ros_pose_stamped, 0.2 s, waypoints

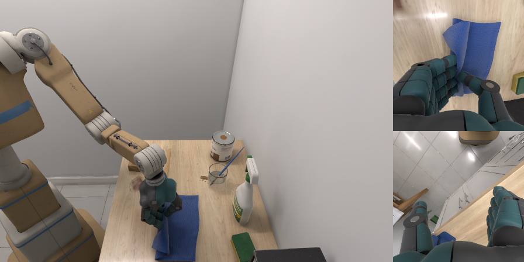R 660 -242 1108, 0 0 -100, 0 100 0, 156, tips 0 -96 181, 43 93 184, 14 93 184, -14 93 184, -43 93 184. L 613 295 984, 11 7 -99, 74 66 13, 0, tips 0 10 177, 43 -14 183, 14 -14 183, -14 -14 183, -43 -14 183. Camera 982 -21 1757, -48 61 -63, 75 65 6
right_pose: {position: {x: 0.6596, y: -0.2424, z: 1.1076}, orientation: {x: 0.000, y: -1.000, z: 0.001, w: 0.001}}
right_gripper: {position: 0.1564}
right_thumb: {thumb_x: 0.0000, thumb_y: -0.0958, thumb_z: 0.1806}
right_index: {index_x: 0.0427, index_y: 0.0929, index_z: 0.1837}
right_middle: {middle_x: 0.0142, middle_y: 0.0929, middle_z: 0.1837}
right_ring: {ring_x: -0.0142, ring_y: 0.0929, ring_z: 0.1837}
right_little: {little_x: -0.0427, little_y: 0.0929, little_z: 0.1837}
left_pose: {position: {x: 0.6129, y: 0.2951, z: 0.9838}, orientation: {x: 0.411, y: 0.909, z: 0.054, w: 0.035}}
left_gripper: {position: 0.0000}
left_thumb: {thumb_x: 0.0000, thumb_y: 0.0102, thumb_z: 0.1766}
left_index: {index_x: 0.0427, index_y: -0.0139, index_z: 0.1826}
left_middle: {middle_x: 0.0142, middle_y: -0.0139, middle_z: 0.1826}
left_ring: {ring_x: -0.0142, ring_y: -0.0139, ring_z: 0.1826}
left_little: {little_x: -0.0427, little_y: -0.0138, little_z: 0.1825}

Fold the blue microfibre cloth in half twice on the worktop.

right_pose: {position: {x: 0.6598, y: -0.2421, z: 1.1076}, orientation: {x: 0.000, y: -1.000, z: 0.002, w: 0.001}}
left_pose: {position: {x: 0.6237, y: 0.3024, z: 0.9747}, orientation: {x: 0.411, y: 0.909, z: 0.053, w: 0.035}}
left_gripper: {position: 0.0001}
left_thumb: {thumb_x: 0.0000, thumb_y: -0.0018, thumb_z: 0.1715}
left_index: {index_x: 0.0427, index_y: -0.0074, index_z: 0.1803}
left_middle: {middle_x: 0.0142, middle_y: -0.0074, middle_z: 0.1803}
left_ring: {ring_x: -0.0142, ring_y: -0.0074, ring_z: 0.1803}
left_little: {little_x: -0.0427, little_y: -0.0073, little_z: 0.1803}
